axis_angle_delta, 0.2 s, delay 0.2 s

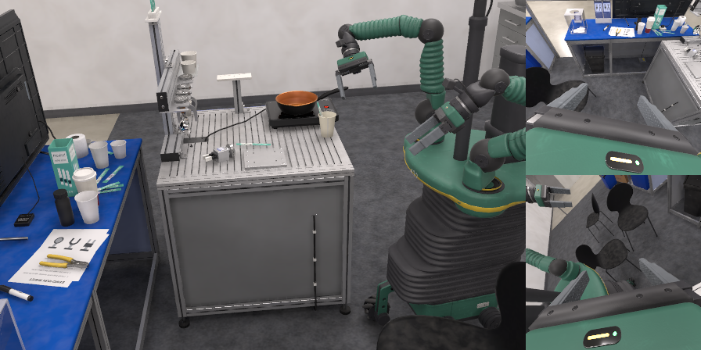R 355 -191 362, 11 78 -62, 85 -39 -35, 110. L 407 349 388, 74 -18 -65, -37 -91 -16, 110. Base. Camera 1079 1613 1035, -17 -87 -46, -98 22 -5

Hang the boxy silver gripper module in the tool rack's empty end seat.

right position: -0.1 -0.5 0.0; rotation: 0.94 -0.10 -0.32 0.3
left position: -0.1 -0.5 0.2; rotation: 0.97 0.17 0.15 0.2
base: 2.0 -0.7 3.8
